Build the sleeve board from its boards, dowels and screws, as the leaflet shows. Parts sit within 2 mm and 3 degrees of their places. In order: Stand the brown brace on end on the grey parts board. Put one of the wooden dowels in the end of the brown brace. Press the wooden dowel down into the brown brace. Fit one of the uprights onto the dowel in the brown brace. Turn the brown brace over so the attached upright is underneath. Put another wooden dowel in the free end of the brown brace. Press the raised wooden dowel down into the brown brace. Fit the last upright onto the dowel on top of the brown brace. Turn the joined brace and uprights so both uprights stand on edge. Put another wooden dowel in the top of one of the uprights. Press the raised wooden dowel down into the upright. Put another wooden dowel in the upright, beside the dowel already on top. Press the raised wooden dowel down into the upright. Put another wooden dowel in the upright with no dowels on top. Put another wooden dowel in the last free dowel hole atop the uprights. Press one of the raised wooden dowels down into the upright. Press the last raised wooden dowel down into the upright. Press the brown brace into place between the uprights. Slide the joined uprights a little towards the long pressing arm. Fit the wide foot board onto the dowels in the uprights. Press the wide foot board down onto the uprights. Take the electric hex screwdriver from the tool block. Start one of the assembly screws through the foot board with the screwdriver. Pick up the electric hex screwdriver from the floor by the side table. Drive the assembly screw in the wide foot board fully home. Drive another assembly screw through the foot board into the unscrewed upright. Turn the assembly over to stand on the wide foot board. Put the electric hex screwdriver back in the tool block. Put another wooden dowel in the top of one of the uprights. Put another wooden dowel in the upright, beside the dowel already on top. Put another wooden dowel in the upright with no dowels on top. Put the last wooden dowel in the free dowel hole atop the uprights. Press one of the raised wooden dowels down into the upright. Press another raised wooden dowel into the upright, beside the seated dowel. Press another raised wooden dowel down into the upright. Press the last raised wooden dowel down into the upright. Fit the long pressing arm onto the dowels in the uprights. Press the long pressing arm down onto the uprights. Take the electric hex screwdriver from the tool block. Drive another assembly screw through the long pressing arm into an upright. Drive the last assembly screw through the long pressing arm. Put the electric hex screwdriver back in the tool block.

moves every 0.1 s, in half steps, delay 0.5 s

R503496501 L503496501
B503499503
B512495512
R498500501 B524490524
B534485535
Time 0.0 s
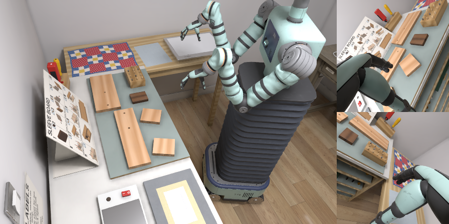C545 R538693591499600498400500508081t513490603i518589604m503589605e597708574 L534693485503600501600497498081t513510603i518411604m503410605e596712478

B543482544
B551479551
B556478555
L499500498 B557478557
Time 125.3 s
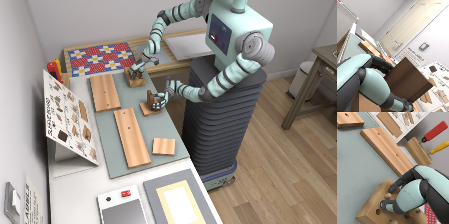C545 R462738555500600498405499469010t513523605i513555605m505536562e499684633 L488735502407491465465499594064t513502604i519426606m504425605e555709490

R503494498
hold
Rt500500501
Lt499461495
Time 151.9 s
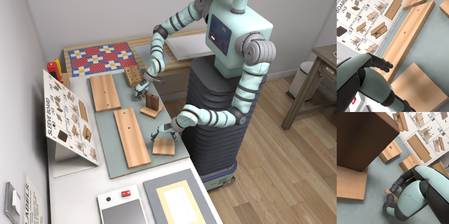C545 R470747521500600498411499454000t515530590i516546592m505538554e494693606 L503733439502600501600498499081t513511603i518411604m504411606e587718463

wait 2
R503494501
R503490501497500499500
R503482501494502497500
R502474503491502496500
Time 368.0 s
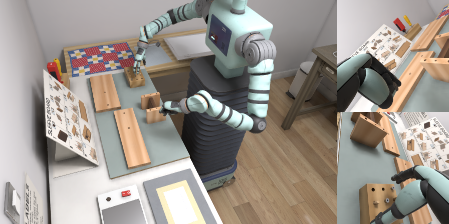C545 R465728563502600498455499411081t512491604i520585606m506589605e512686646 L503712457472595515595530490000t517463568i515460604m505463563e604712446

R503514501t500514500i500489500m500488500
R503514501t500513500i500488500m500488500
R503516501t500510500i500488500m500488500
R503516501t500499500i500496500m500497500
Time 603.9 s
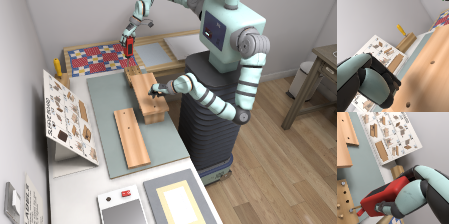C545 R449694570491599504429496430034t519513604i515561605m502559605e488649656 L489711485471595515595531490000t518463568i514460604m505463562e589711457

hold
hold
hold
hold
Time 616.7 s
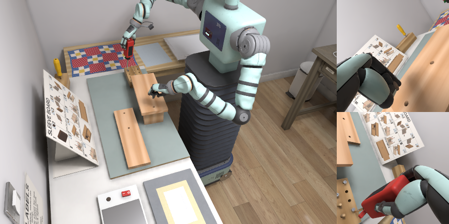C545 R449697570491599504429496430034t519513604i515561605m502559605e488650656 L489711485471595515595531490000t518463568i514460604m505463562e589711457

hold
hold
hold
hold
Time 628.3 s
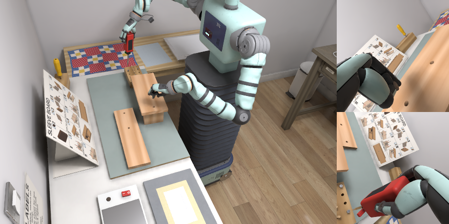C545 R449688570492600503428496430034t519513604i515561605m502559605e488645656 L489711485471595515595531490000t518463568i514460604m505463562e589711457

R494506501500500496500
R498506501
R504504502
R504500502
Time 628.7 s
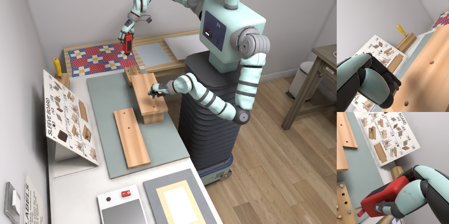C545 R447690571496600501428498430034t519513604i515561605m502559605e488646656 L489711485471595515595531490000t518463568i514460604m505463562e589711457

R503498501
hold
hold
hold
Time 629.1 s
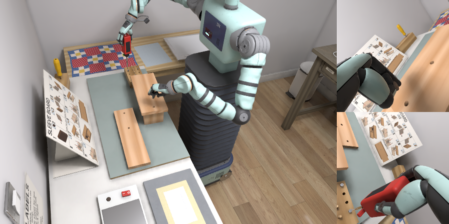C545 R445692571498600501428499430034t519513604i515561605m502559605e488647656 L489711485471595515595531490000t518463568i514460604m505463562e589711457

R503492498
R506490499
R508490498
hold
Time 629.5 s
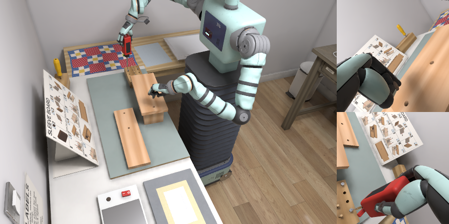C545 R446693572498600501428499430034t519513604i515561605m502559605e488647656 L489711485471595515595531490000t518463568i514460604m505463562e589711457

R503496498
R503498498
R503500501
R503500501
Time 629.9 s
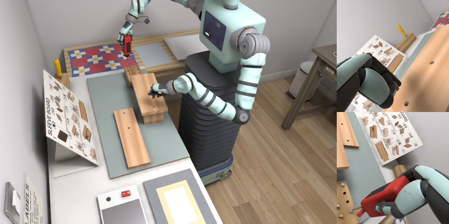C545 R446692572498600501428499430034t519513604i515561605m502559605e488647656 L489711485471595515595531490000t518463568i514460604m505463562e589711457

R503498501
R504498500
hold
R504498500
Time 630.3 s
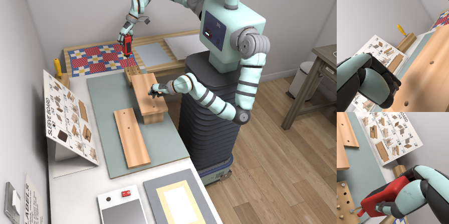C545 R446693571498600501428499430034t519513604i515561605m502559605e488647656 L489711485471595515595531490000t518463568i514460604m505463562e589711457

hold
hold
R503498501
hold
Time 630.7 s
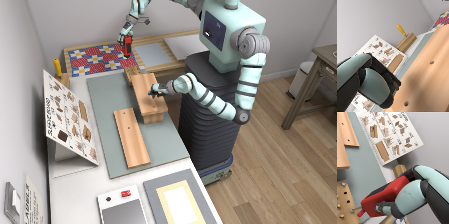C545 R446694571498600501428499430034t519513604i515561605m502559605e488648656 L489711485471595515595531490000t518463568i514460604m505463562e589711457

R503498498
hold
hold
hold
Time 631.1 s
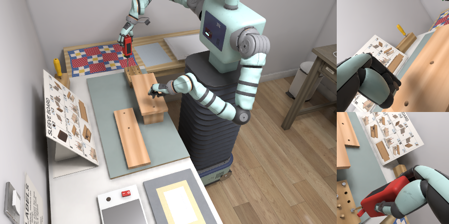C545 R446694572498600501428499430034t519513604i515561605m502559605e488648656 L489711485471595515595531490000t518463568i514460604m505463562e589711457

hold
hold
hold
hold
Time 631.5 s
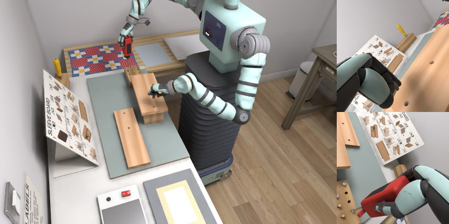C545 R446695571498600501428499430034t519513604i515561605m502559605e488648656 L489711485471595515595531490000t518463568i514460604m505463562e589711457

hold
R503498501
R503498501500502500500
R502500499500512500500
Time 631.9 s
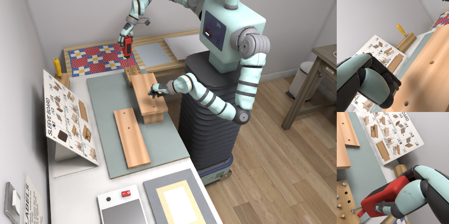C545 R446695571498600501428499430034t519513604i515561605m502559605e488648656 L489711485471595515595531490000t518463568i514460604m505463562e589711457

R503500501498522501500
R502500499500528500500
R503502501500530500500
R500498500500526500500
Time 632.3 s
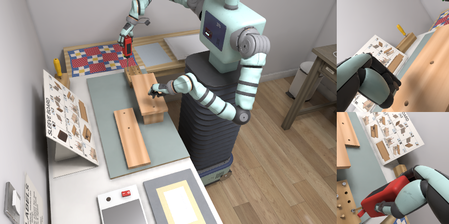C545 R446695572498600501428499431034t519513604i515561605m502559605e488648656 L489711485471595515595531490000t518463568i514460604m505463562e589711457

R503498501500518500500
R503498501500500500500
R503498501500482500500
R503498501500472500500
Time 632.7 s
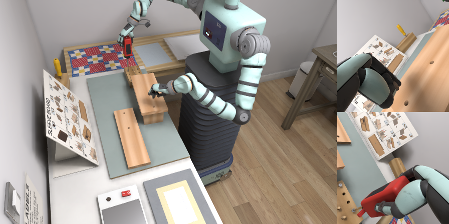C545 R447695572498600500416498446034t519513604i515561605m502559605e487649654 L489711485471595515595531490000t518463568i514460604m505463562e588711457

R503498501500466500500
R504498500500464500500
R504498500500464500500
R503498501500464500500
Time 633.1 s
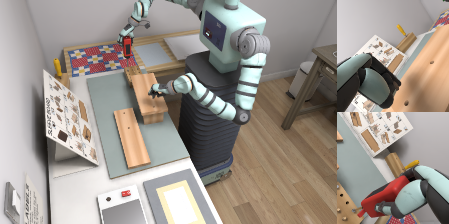C545 R447695572498600501415499447034t519513604i515561605m502559605e487649654 L489711485471594515595531490000t518463568i514460604m505463562e589711457

R502498499500466500500
R502498499500470500500
R503498501500480500500
R503498501500500500500
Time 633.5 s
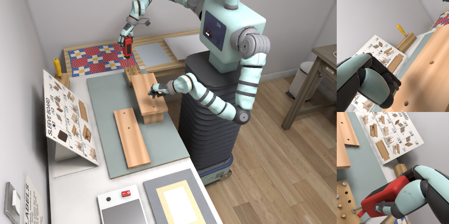C545 R446695571498600500435499424034t519513604i515561605m502559605e489648657 L489711485471595515595531490000t518463568i514460604m505463562e589711457

R503498501500518500500
R502498499500526500500
R502498499500530500500
R503498501500528500500
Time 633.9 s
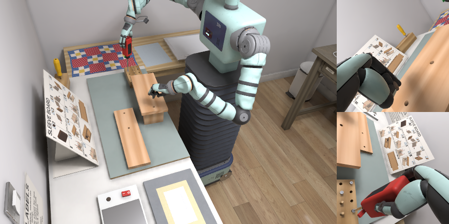C545 R446695571498600500450499413034t519513604i515561605m502559605e489648657 L489711485471595515595531490000t518463568i514460604m505463562e588711457

R500498500500522500500
R502498499
R506498499501504502500
hold
